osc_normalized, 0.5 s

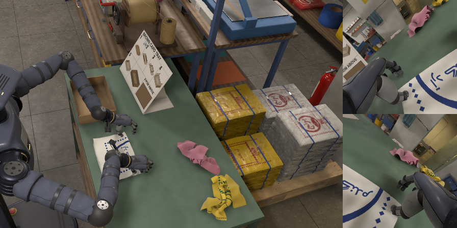R 592 -125 863, 20 1 -98, 98 2 20, 47, tips 15 15 124, 24 77 126, 7 77 126, -10 40 66, -21 39 59. L 593 111 863, 20 -2 -98, -98 4 -20, 46, tips 15 -16 124, 24 -77 125, 7 -77 125, -10 -41 66, -22 -39 59. Base. Camera 226 -1037 2270, 33 62 -72, 93 -36 11

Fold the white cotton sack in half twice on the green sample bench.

[-0.115, -0.038, 0.332, -0.007, 0.073, 0.055, 0.04, -0.004, 0.026, 0.005, 0.000, 0.000, 0.000, 0.000, 0.000, 0.000, 0.000, 0.000, 0.000, 0.000, 0.000, 0.000, -0.118, 0.034, 0.334, 0.002, 0.080, -0.043, 0.04, -0.003, -0.006, -0.003, 0.000, 0.000, 0.000, 0.000, 0.000, 0.000, 0.000, 0.000, 0.000, 0.000, 0.000, 0.000, 0.000, 0.000, 0.000]
